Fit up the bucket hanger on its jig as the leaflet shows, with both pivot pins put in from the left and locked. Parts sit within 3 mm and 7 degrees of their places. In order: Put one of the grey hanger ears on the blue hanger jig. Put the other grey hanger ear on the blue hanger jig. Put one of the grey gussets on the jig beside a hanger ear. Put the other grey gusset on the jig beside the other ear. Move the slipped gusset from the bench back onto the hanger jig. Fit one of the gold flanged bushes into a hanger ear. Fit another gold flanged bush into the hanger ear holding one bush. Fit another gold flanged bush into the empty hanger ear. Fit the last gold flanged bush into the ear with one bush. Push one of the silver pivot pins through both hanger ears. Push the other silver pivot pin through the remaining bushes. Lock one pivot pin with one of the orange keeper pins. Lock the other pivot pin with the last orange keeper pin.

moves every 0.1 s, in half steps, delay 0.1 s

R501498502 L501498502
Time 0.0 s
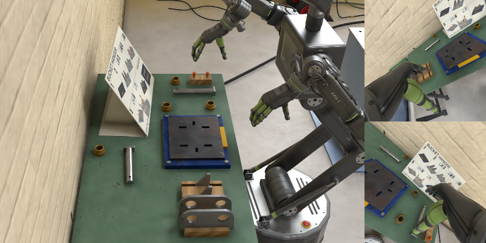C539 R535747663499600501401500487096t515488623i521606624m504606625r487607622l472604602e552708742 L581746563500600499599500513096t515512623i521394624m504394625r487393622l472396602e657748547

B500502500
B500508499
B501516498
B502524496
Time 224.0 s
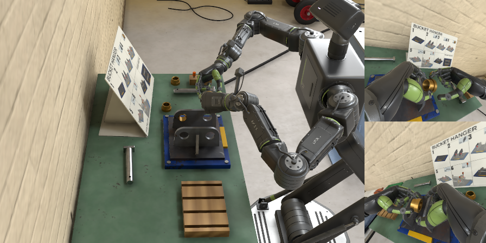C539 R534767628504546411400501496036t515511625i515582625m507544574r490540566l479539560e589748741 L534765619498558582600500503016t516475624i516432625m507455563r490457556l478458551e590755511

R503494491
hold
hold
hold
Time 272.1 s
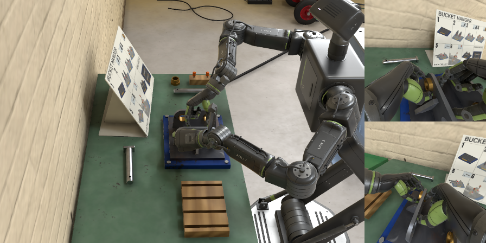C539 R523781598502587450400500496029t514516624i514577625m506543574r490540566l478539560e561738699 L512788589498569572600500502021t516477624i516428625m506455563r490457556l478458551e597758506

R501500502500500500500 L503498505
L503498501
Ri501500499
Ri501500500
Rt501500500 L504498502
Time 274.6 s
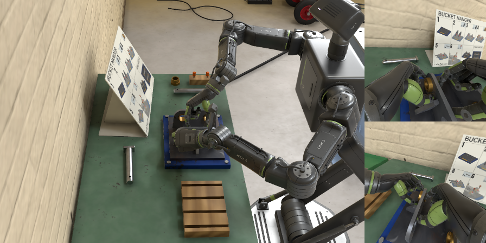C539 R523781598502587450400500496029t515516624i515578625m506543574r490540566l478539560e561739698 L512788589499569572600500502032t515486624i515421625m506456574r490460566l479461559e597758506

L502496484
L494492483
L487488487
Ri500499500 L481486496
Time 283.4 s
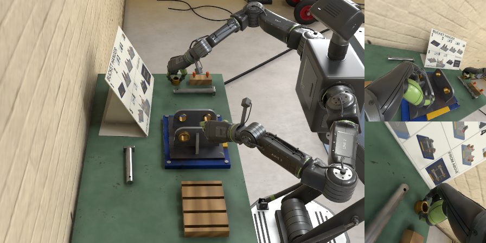C539 R503804710498594534400499495016t515524624i516567625m507543569r490540561l479540556e587737739 L536768583497554584600501503036t515488624i515417625m506456574r490460566l478461560e620749493

R502488499t502519495m500500497r500501497l500500498
R502472499
R503450491497500499500m500500497r500501498l500501498
R510432475490500499500
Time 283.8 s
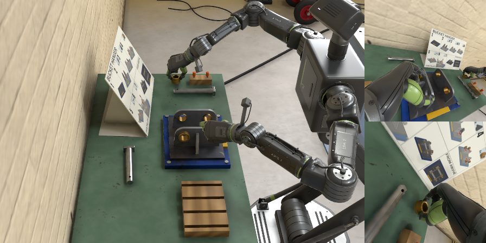C539 R503800709498594534400500495016t516524624i516567625m507543565r490541558l479540553e587736740 L536768583497554584600501503036t515488624i515417625m506456574r490460566l478461560e620749493

R514420455486500500500
R518418443481500500500m500501499r499501499l500501499
R520420435477500498500e500470496
R520420435477500498500e498468494
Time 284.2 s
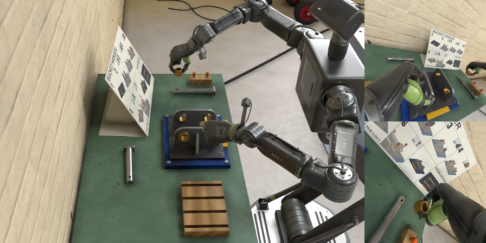C539 R506784699498597523400499495016t516524624i516567625m507544563r490541557l478541552e589732740 L536768583497554584600501503036t515488624i515417625m506456574r490460566l478461560e620749493

R519422430476500499500m500501499r500502499l500501499e494474490
R524432427473500498500e494480490
R526444419470500498500e494482490
R527462413470500498500
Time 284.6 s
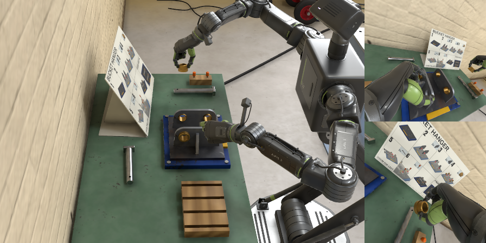C539 R511769682499600503400499496017t516524624i516567625m507545562r490543556l478542551e588726739 L536768583497554584600501503036t515488624i515417625m506456574r490460566l478461560e620749493

R529476408468500499500
R530490407466500498500
R530496407466500498500
R530498407466500498500e480510484
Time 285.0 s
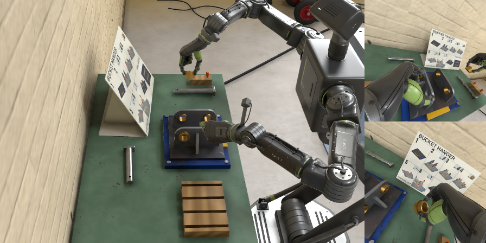C539 R517765661500598479400499496017t516524624i516567625m507545562r490543556l478542551e585725736 L536768583497554584600501503036t515488624i515417625m506456574r490460566l478461560e620749493

R529498405466500498500e479510482 L503498501
R529498405466500498500e477512479
R529500405466500498500e475516476
R530500407466500498500
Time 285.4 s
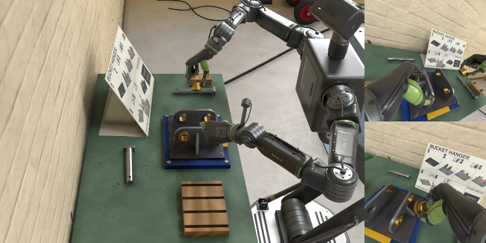C539 R523765639502589455400500496017t516524624i516567625m507545562r490543556l478542551e580728732 L536768583497554584600501503036t515488624i515417625m506456574r490460566l478461560e620749493

R530500407466500498500
R530500407466500498500
R530502407466500498500
R531502404466500498500e466542451
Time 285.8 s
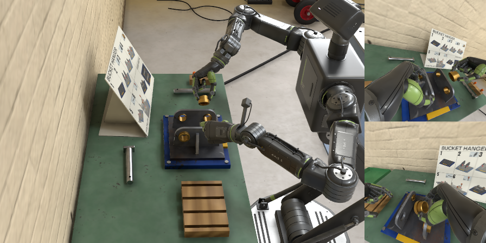C539 R529765617503575434400500496017t515524624i516567625m507545562r490543556l478542551e574734725 L536768583497554584600501503036t515488624i515417625m506456574r490460566l478461560e620749493

R527500413468500499500e471544452 Le498502501
R524500430474500500500e477546457
R517500456481500500500e487534473
R508498483e495518489
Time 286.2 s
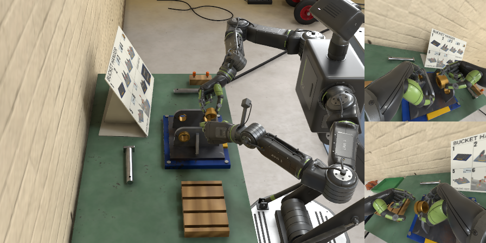C539 R534765598504559420400500496017t515524624i516567625m507545562r490543556l478542551e567743714 L536769583497554584600501503036t515488624i515417625m506456574r490460566l478461560e620749493

hold
R502498503
hold
Rt503519495
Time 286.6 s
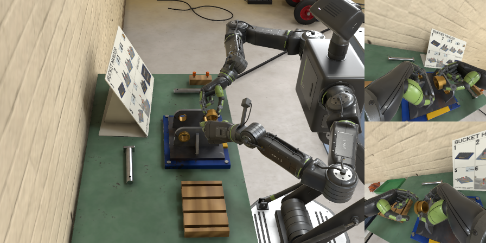C539 R535765597503558418400500496017t515524624i516567625m507545562r490543556l478542551e567746713 L536768583497554584600501503036t515488624i515417625m506456574r490460566l478461560e620749493

hold
hold
hold
hold
R502498506
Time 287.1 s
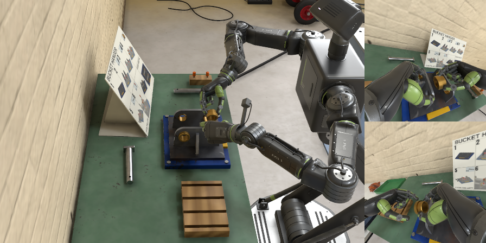C539 R535765597503558418400500496017t516524624i516567625m507545562r490543556l478542551e567746713 L536768583497554584600501503036t515488624i515417625m506456574r490460566l478461560e620749493

hold
hold
hold
L503496508504500500500
L504496514507500500500
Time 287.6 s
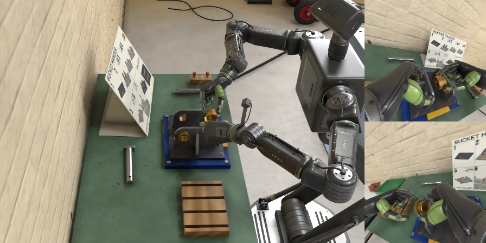C539 R535765597503558418400500496017t516524624i516567625m507545562r490543556l478542551e567746713 L536768583497554584600501503036t515488624i515417625m506456574r490460566l478461560e620749493

L504494521510498501500
L503492524510498501500
L503492524507500500500
L502492522
